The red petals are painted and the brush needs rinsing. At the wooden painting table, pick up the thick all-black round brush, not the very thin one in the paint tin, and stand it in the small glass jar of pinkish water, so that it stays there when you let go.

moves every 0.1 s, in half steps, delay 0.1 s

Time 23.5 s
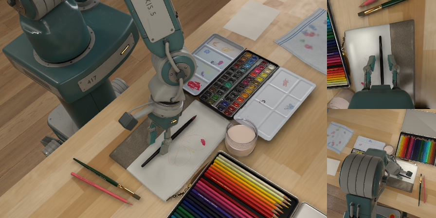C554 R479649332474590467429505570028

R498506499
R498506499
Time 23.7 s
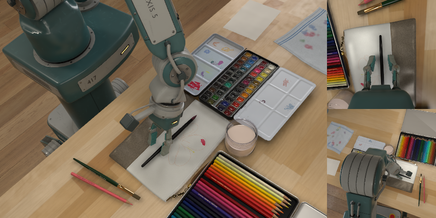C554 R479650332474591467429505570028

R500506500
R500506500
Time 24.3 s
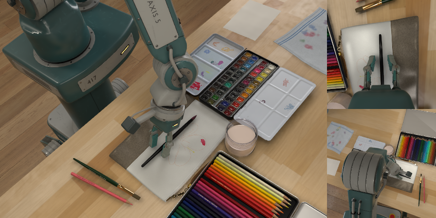C554 R479652332474590467429505570029

R498498499
hold
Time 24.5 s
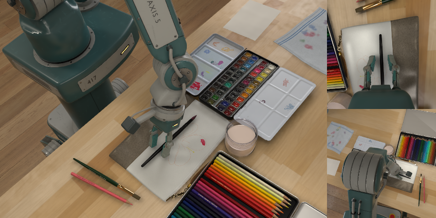C554 R479652332474591467429505570028

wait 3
R497496501
R497494501500500500471
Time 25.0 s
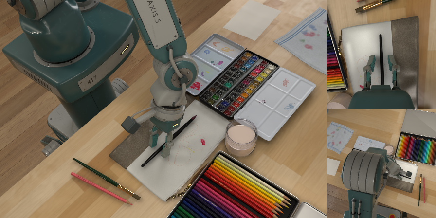C554 R479652332474591467429505570028

hold
hold
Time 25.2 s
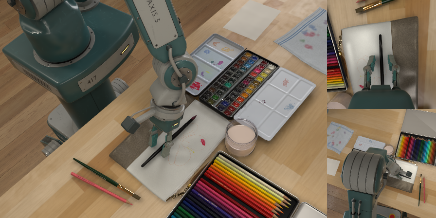C554 R479652332474591467429505570028

hold
hold
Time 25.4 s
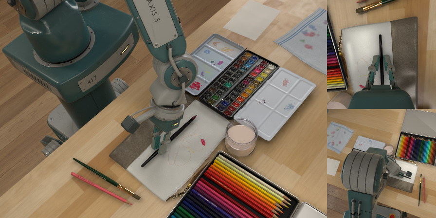C554 R479652332474590467429505570011

hold
R498496499
R498484499
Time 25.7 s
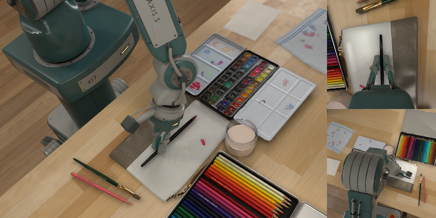C554 R479651332474590467429505570006

R498470499
R497454501
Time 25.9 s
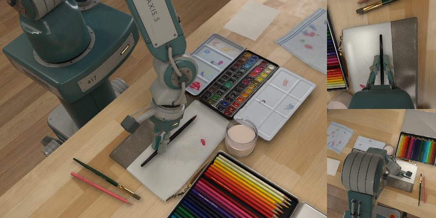C554 R479651332473590467429505570006

R497446501
R499462502
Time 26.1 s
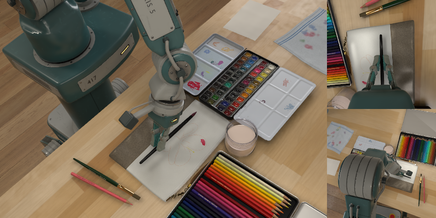C554 R479646332474590467429505570006

hold
hold
